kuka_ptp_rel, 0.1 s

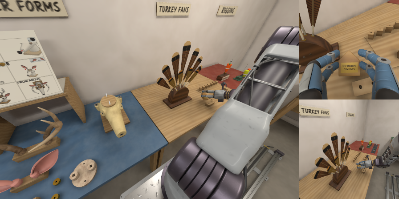R joints 79 53 95 82 58 -32, 606 -589 87, 86 -1 -51, -19 -93 -30, 44, tips 18 -30 147, 18 30 146, -18 34 147, -18 -34 147. Torso joints 430. Base. Camera 276 147 590, 65 -38 -65, -51 -86 0

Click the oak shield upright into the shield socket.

PTP_REL {A1 -0.10, A2 -0.44, A3 0.69, A4 0.20, A5 -0.06, A6 3.71}
GRIP(44.3)
SET_ring({ring_x 0.0, ring_y 1.0, ring_z -0.5})
